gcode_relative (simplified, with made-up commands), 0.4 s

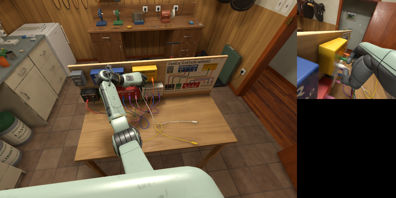R 58 742 266, 29 42 -86, 95 0 32, 11, tips 22 36 129, 24 78 131, 8 53 90, -14 48 79. Base. Head 83 48. Camera 40 79 847, 8 66 -74, 99 -12 0

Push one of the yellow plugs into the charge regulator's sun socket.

G91 G1 X-17.8 Y-39.0 Z11.0 A-0.9 B0.7 C4.4 S10.6
